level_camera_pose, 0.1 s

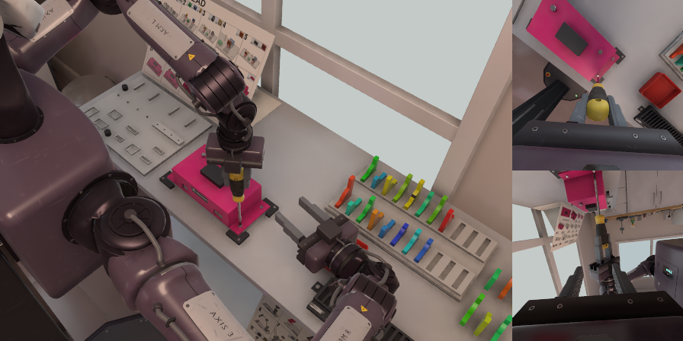R 69 801 553, -62 6 78, -78 -4 -62, 50. L -42 841 660, 0 100 -1, 99 0 -12, 31. Base. Camera 1038, 0 77 63, 100 0 0
R517700388438506578422496438050 L489710415500600499599500488031 B500500500

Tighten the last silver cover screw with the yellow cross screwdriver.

L490710415500600499593500537000
